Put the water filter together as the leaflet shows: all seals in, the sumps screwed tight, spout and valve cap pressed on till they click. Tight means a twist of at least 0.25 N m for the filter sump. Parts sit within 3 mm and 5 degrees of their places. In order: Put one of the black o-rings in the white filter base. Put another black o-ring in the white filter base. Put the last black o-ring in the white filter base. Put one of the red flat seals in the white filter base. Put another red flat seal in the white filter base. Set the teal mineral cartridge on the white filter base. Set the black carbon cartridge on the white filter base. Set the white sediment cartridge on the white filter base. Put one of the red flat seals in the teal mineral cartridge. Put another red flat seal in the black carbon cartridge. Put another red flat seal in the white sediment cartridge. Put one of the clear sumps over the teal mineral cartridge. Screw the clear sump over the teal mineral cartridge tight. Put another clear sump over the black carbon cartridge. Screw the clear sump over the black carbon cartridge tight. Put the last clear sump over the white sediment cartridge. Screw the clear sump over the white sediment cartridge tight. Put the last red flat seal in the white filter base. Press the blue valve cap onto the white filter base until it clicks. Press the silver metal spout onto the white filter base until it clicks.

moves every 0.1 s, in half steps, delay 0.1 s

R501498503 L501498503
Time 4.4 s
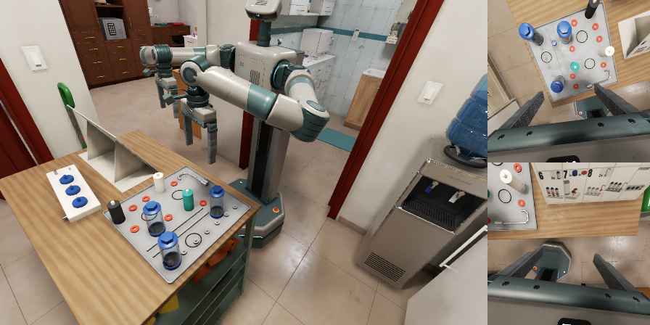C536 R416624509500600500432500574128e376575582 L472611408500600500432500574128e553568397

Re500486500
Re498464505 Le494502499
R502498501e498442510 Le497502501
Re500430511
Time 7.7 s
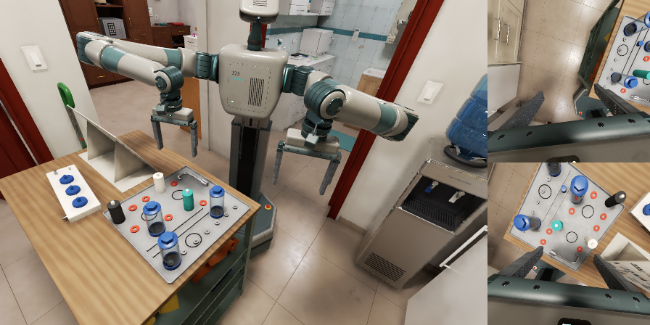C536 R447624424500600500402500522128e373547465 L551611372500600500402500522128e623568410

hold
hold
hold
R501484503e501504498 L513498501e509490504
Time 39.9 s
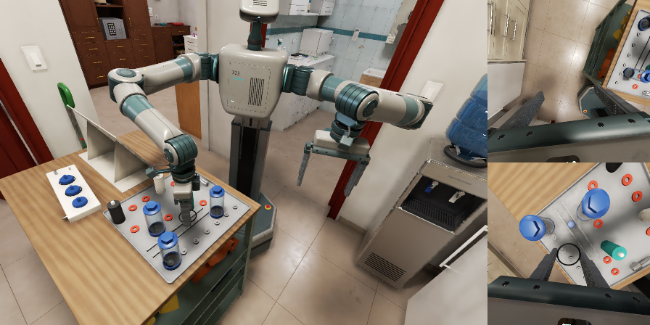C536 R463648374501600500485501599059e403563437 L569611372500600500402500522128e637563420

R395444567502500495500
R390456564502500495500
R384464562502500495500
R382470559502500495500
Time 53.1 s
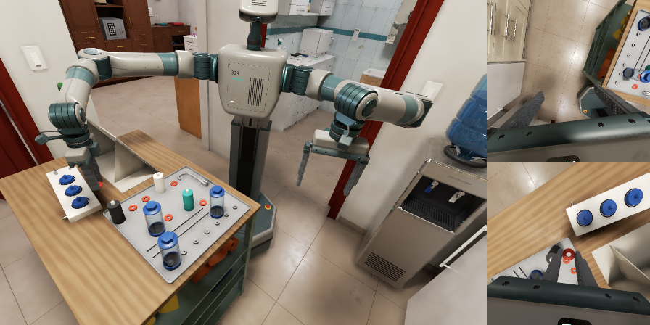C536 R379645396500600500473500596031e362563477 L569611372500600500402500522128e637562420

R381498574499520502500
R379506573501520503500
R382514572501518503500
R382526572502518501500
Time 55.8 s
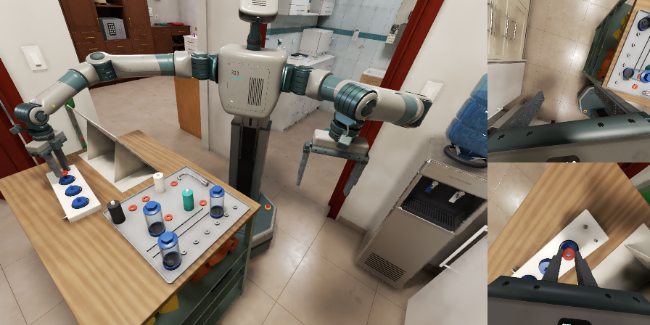C536 R322665428500600500505500600031e350573506 L568611372500600500402500522128e637562420

R501522503
R501524503
R501520503
R501512503
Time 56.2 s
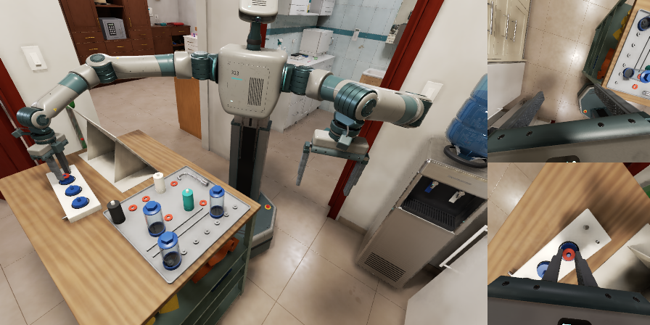C536 R322670429500600500505500600031e350575505 L568611372500600500402500522128e637562420

hold
hold
hold
R501498503500500500514
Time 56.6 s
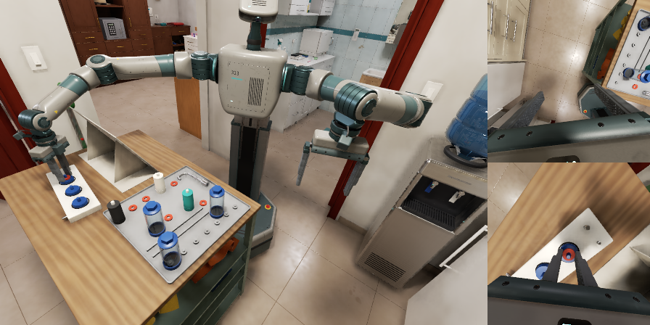C536 R322671429500600500505500600031e351576505 L568611372500600500402500522128e637562420

R501498503500500500513
hold
hold
R502486501
R501470503
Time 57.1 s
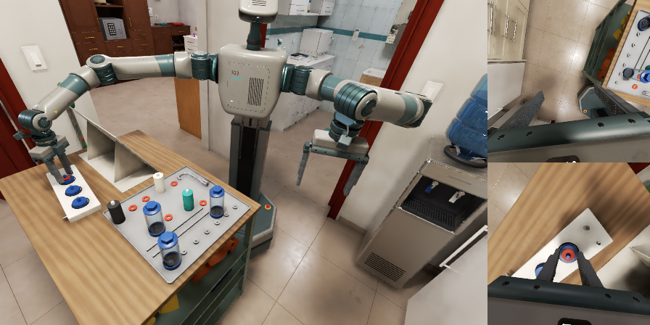C536 R322671429500600500505500600044e351576505 L568611372500600500402500522128e637562420

R514446493500498500500
R536426479500496500500e500468491
R564414461500492500500
R583412447502488501500
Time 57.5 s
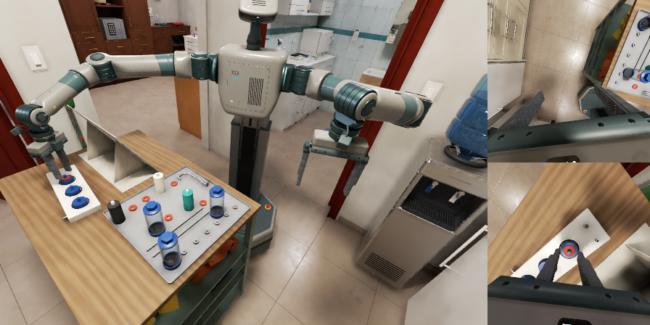C536 R325662427500600500504500600044e350571505 L568611372500600500402500522128e637562420

R594416442502486501500
R601422442500486500500
R604428448500486500500
R610436455500486500500
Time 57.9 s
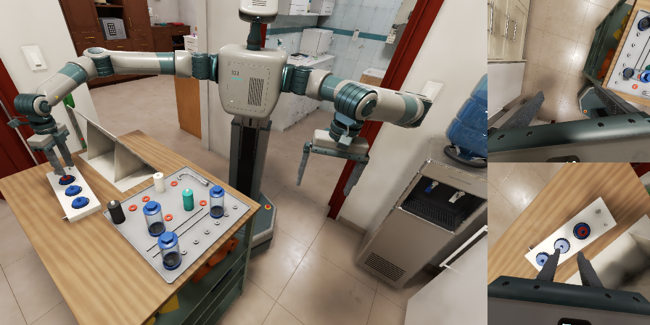C536 R338650418500600500497500600044e351567501 L568611372500600500402500522128e637562420

R620442462501484498500e515472456
R630448471501484498500e515470461
R635458482501484498500
R638472496500484500500
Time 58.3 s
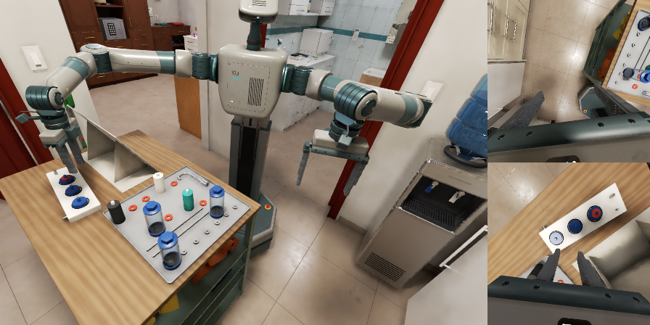C536 R361639410500600500487500599044e354561495 L568611372500600500402500522128e637562420

R637486507501486498500
R637498518501486498500
R635504526501486498505
R637510533501484498500e510498472
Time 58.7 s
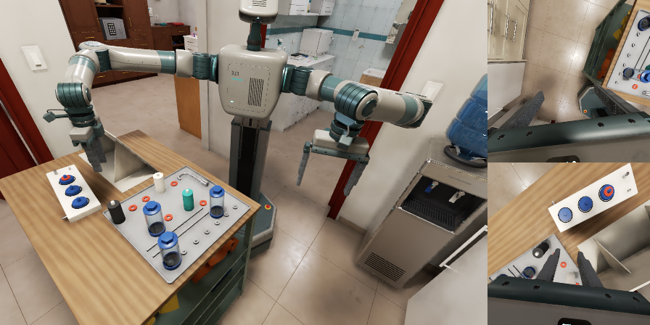C536 R384636411499600500478500598044e355560491 L569611372500600500402500522128e637562420

R632514542501484498500e514494469
R625520554501484498497
R619528567501486498500
R613534575501486498500
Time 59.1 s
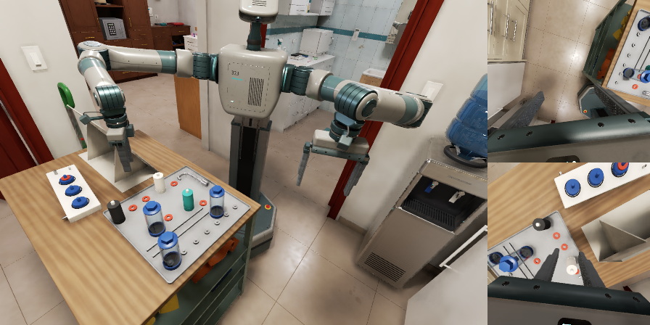C536 R404639417499600500470500595046e357559487 L569611372500600500402500522128e637562420

R605544583501486498500
R596552585501484498500
R585566580501486498500
R572584570501488498500e512542468
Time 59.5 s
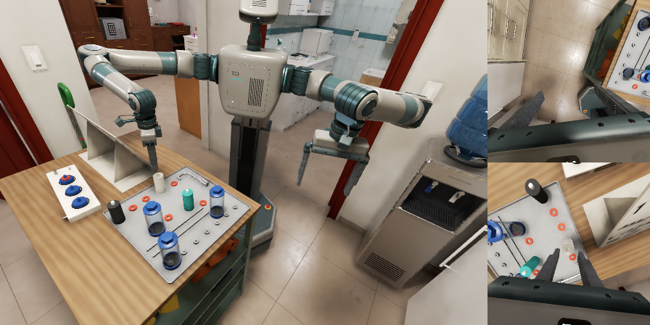C536 R422646431499600500462500593046e358562484 L569611372500600500402500522128e637562420

R555598553501492498500
R535604535
R516596523
R506578511
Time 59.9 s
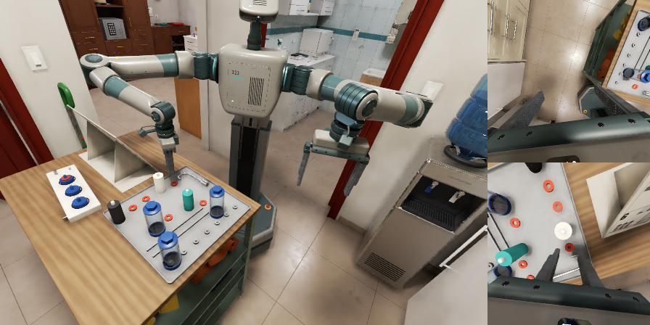C536 R433661440499600500457499590046e361570478 L569611372500600500402500522128e637562420

R499552506
R498530504
R497514503
hold
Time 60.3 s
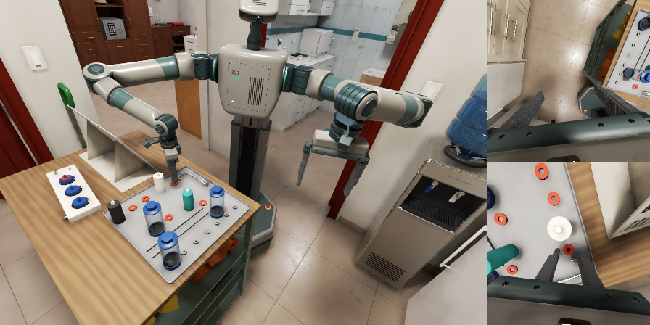C536 R433673442500600501457499590046e362578478 L569611372500600500402500522128e637562420

hold
hold
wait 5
R498504504500496500500
R498512504500492500500
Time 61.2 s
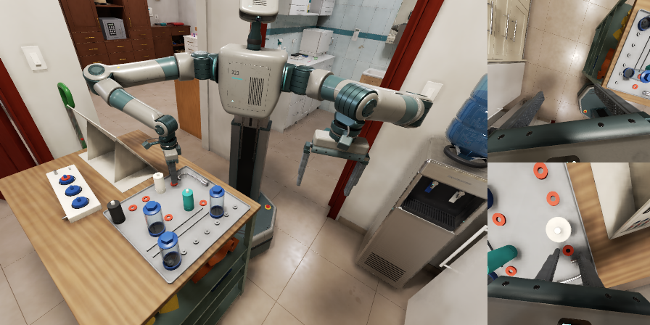C536 R433674442500600500456500590046e361578478 L569611372500600500402500522128e637562420

R499522502500488500500e503504493
R502528501500486500500
R502530501500486500500
R502528501
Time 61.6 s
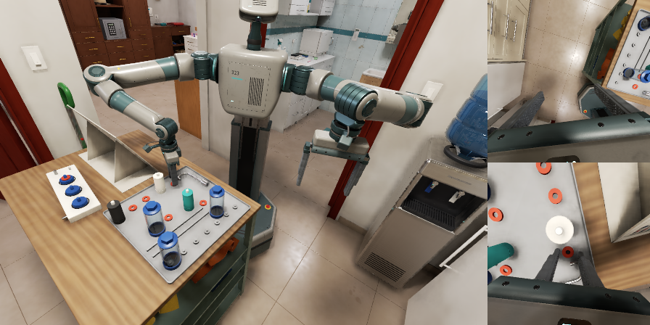C536 R433677442500600500450499587046e362579477 L569611372500600500402500522128e637562420

R501520503
R501512503
R501504503
hold
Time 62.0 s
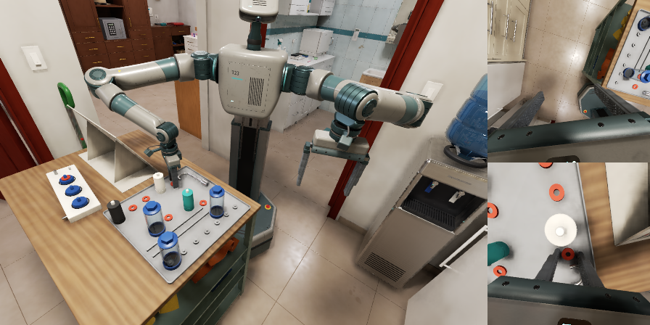C536 R433681442500600501448499585046e363581477 L569611372500600500402500522128e637562420

hold
R502498501498500499479
hold
hold
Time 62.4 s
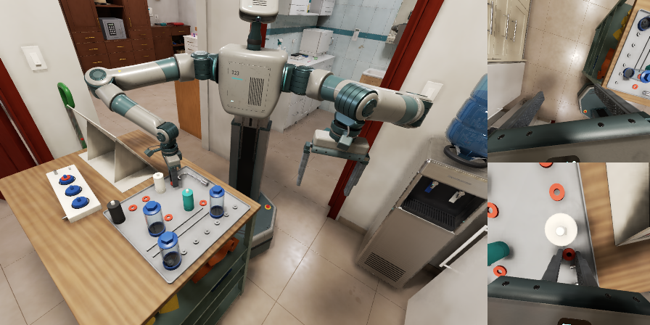C536 R433681442500600500448500585030e363581477 L569611372500600500402500522128e637562420

hold
R499496502
R499486502500500500494
R499470502
R498452504
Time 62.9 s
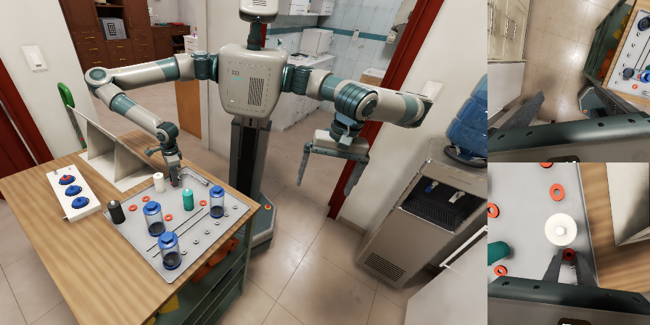C536 R433681442500600500448500585030e362581477 L569611372500600500402500522128e637562420

R498442504
R498448504
R499462502
R502478501
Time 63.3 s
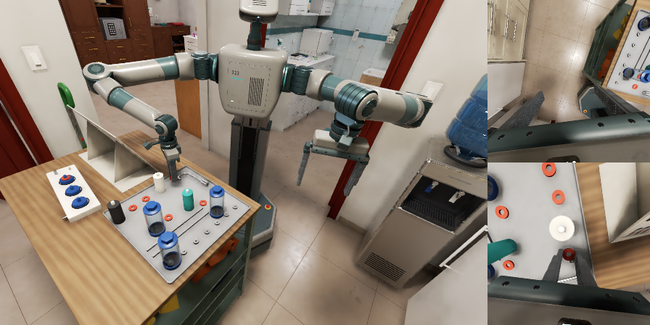C536 R433671442500600500448500585030e361576479 L569611372500600500402500522128e637562420

R502490501
hold
hold
R499484502
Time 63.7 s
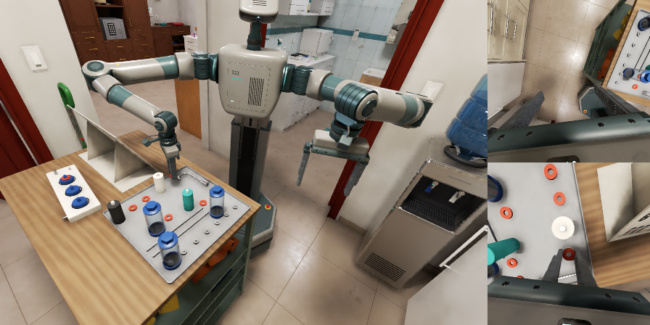C536 R433670442500600500448500585030e361575478 L569611372500600500402500522128e637562420

R498464499e497474501
R492428494e496454505
R484402486e494438513
R467388472502504501500
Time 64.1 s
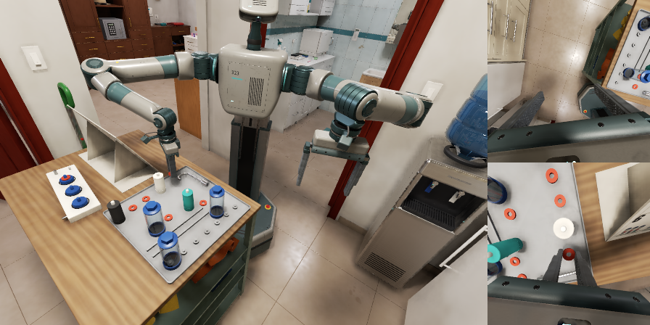C536 R432665441500600500448500585030e361572479 L569611372500600500402500522128e637562420

R448392459502508501500
R430406446502512501500
R418422439500512500500
R404438435500512500500
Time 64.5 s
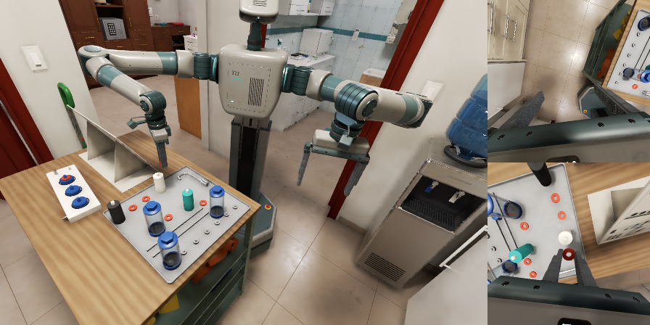C536 R423645433500600500452500588030e357560486 L569611372500600500402500522128e637562420

R395450435500512500500
R386462442499514502500e491488525
R381472447499514502500e493488521
R376482453499516502500
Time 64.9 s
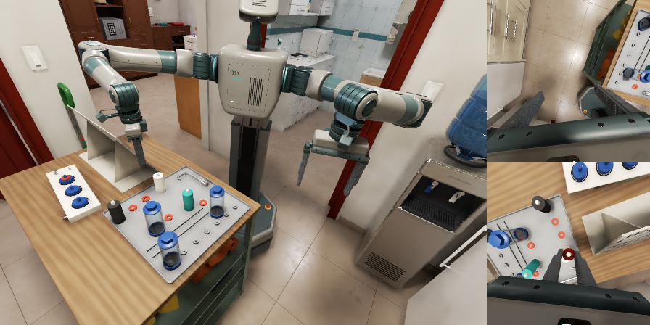C536 R406636422501600501459499591030e355558491 L569611372500600500402500522128e637562420

R374492459499514502500
R373504465497514501500
R373512471497514503500
R371526479498514504500
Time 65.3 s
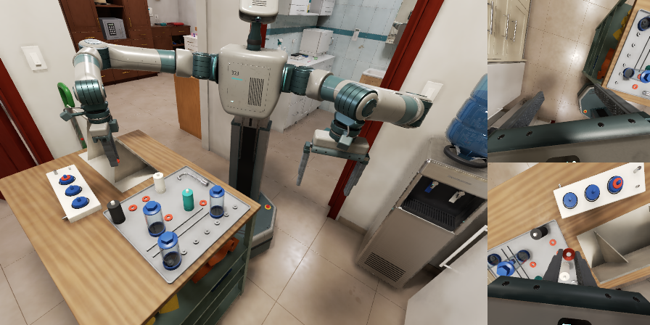C536 R387635415501600501466499594030e354559494 L569611372500600500402500522128e637562420

R372536486498514504500
R378548493499514502500e498522499
R382558499499514502500e499524497
R387568506499514502500e500526496
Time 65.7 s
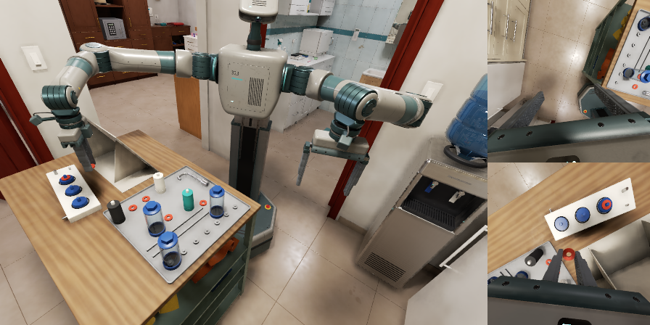C536 R365641412501600501474500596030e353562496 L568611372500600500402500522128e637562420

R392578511499514502500
R402578513498514504500
R417576513498512504500
R442566511
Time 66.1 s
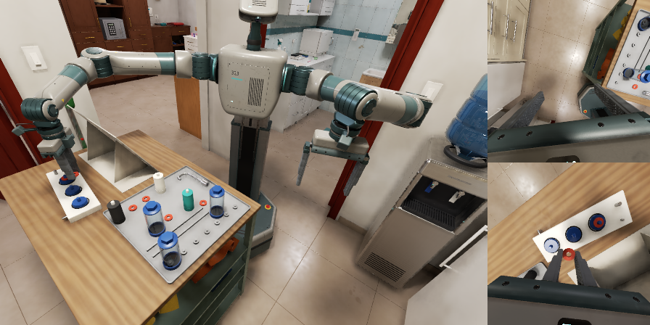C536 R346653413501600501482500598030e353567496 L568611372500600500402500522128e637562420

R468554508
R488536503
R497518501
R501506503
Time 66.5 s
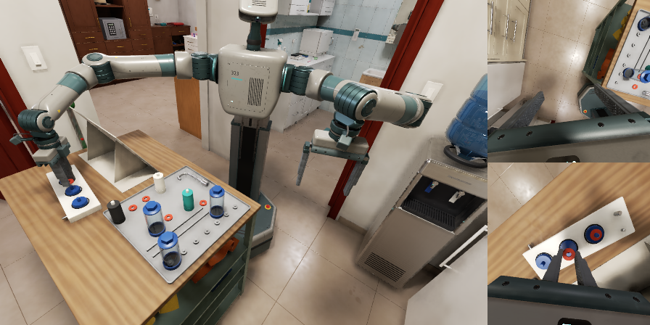C536 R338663414500600500485500599030e353572495 L568611372500600500402500522128e637562420

hold
hold
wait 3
R504498500
hold
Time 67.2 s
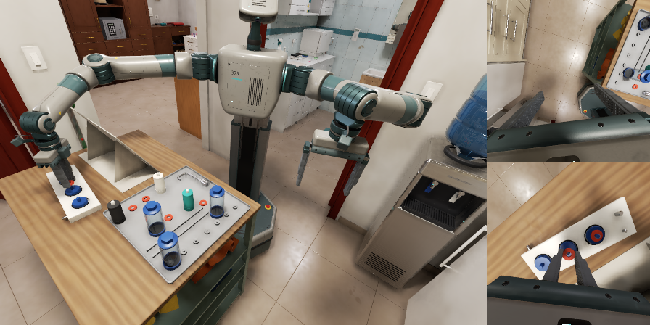C536 R338664414500600500485500599030e353572495 L568611372500600500402500522128e637562420

hold
hold
hold
R502502501
R502508501
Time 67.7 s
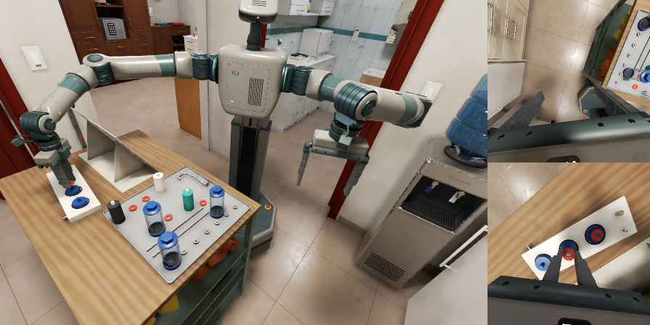C536 R338664413500600500485500599030e354572494 L568611372500600500402500522128e637562420

R502514501
R501518503
R501522503
R501524503
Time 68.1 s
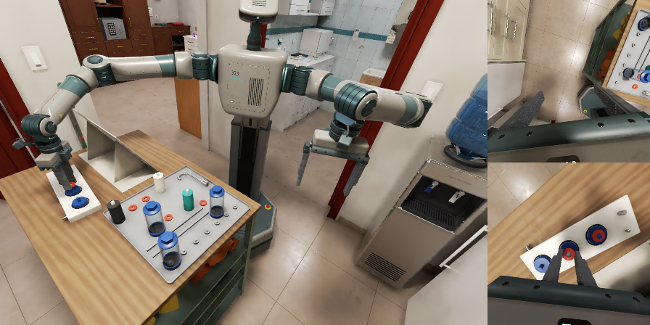C536 R338668413500600500485500599030e354574494 L568611372500600500402500522128e637562420

R501520503
R501512503
hold
R502500501
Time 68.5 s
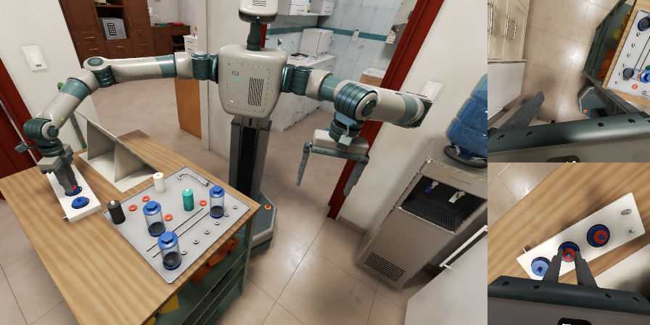C536 R338671413500600500485500599030e354575493 L568611372500600500402500522128e637562420

hold
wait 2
R501496503500500500515
hold
hold
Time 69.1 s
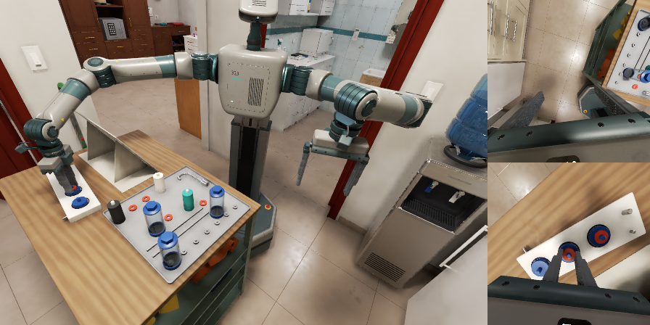C536 R338671413500600500485500599043e354575493 L568611372500600500402500522128e637562420

hold
R502488501
R502472501
R519448497500502500500
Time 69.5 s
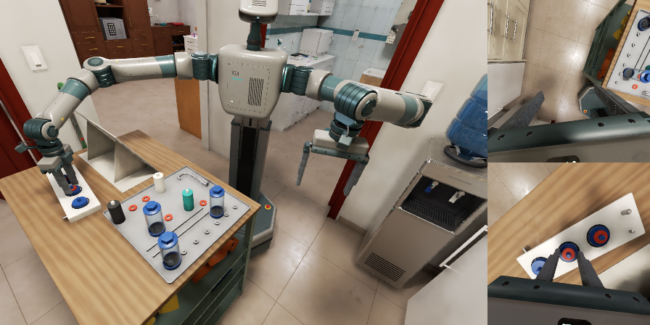C536 R338670413500600500485500599045e354575493 L568611372500600500402500522128e637562420

R547424493500506500500e497462501
R578410487500510500500
R599406481500512500500
R608410479500514500500
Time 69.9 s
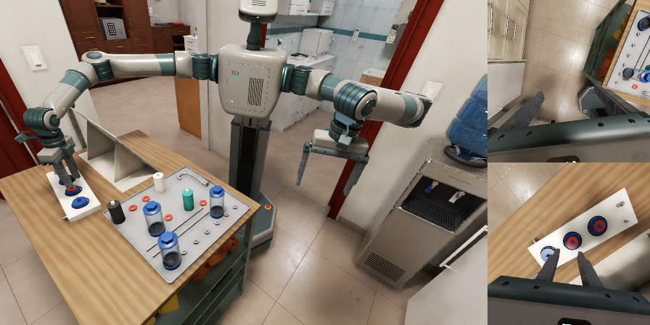C536 R346658412500600500489500599045e353570495 L568611372500600500402500522128e637562420

R611414478501514498500
R615420479501514498500
R621428484501514498500
R628438489501516498500e518468460
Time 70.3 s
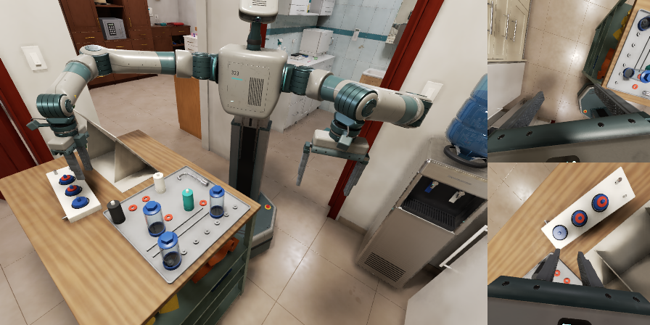C536 R365644408500600500497500600045e354563493 L568611372500600500402500522128e637562420

R630448493501516498500e521466459
R636456495501516498500
R638466501501514498500
R642474507500514500500
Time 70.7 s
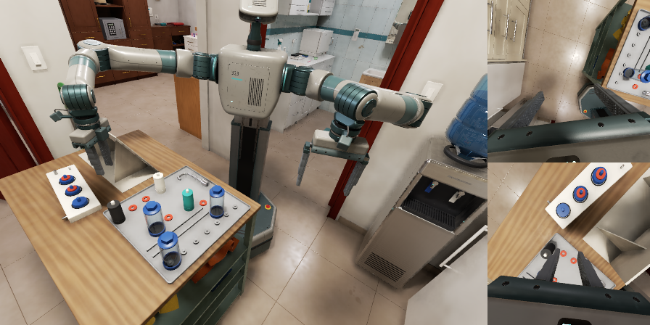C536 R388635407500600500507500600045e357558487 L569611372500600500402500522128e637562420

R642484511500514500500
R643492514501514498500e538482436
R645500515501514498500
R644508517501514498500
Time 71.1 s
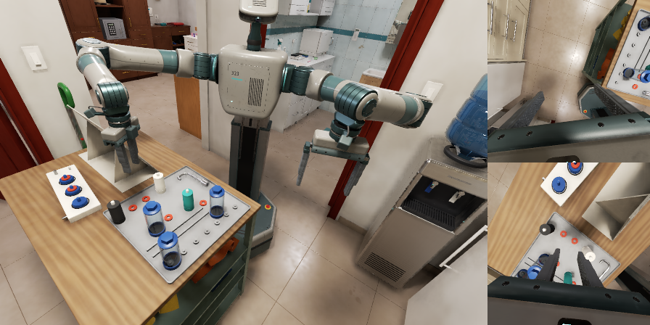C536 R412633408499600500515500599045e362555478 L569611372500600500402500522128e637562420

R640516519501514498500
R636524524501516498500
R632532529501516498500e558504425
R626544533499516497500
